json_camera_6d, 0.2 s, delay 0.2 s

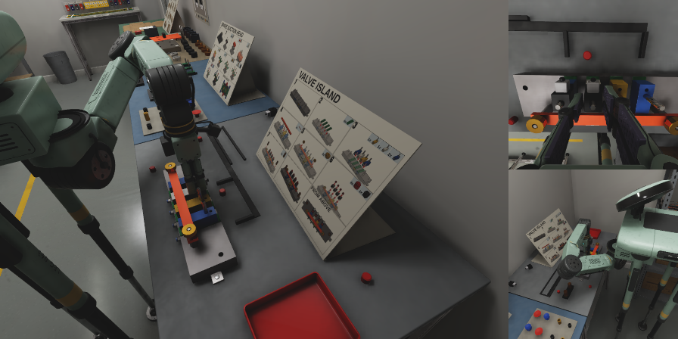R -150 27 645, 5 77 64, 41 57 -71, 33. Base. Camera 517, -6 -77 -64
{"arm": {"position": [-0.150, 0.027, 0.645], "rotation": [0.912, -0.294, 0.288, 0.409, 0.569, -0.714], "gripper": 0.033}, "base": [0.000, 0.000, 0.000]}

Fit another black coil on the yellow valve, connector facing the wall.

{"arm": {"position": [-0.141, -0.032, 0.633], "rotation": [0.911, -0.302, 0.281, 0.409, 0.571, -0.712], "gripper": 0.042}, "base": [0.000, 0.000, 0.000]}
